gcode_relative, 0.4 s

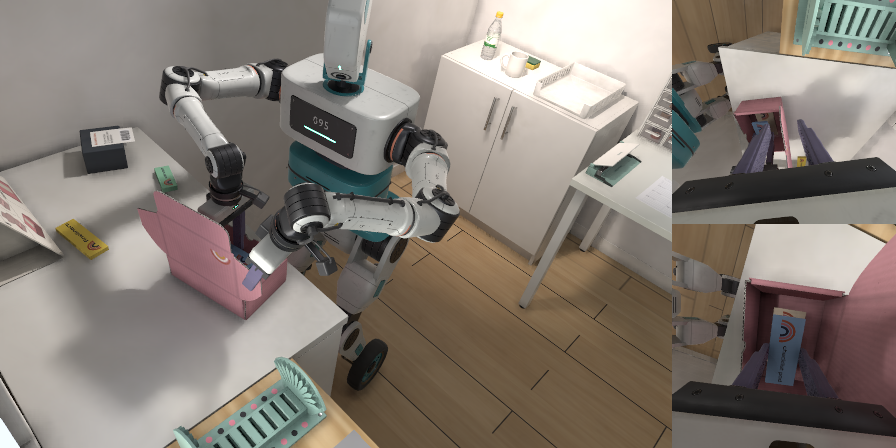R 470 9 84, -1 -1 -100, 100 8 -1, 54. L 559 191 220, -5 -42 -91, 99 9 -9, 50. Base. Camera 1056 665 973, -63 -40 -67, -61 79 10

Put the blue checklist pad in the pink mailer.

T1 G91 G1 X-0.9 Y1.0 Z-48.4 A0.0 B0.0 C0.0 S44.0
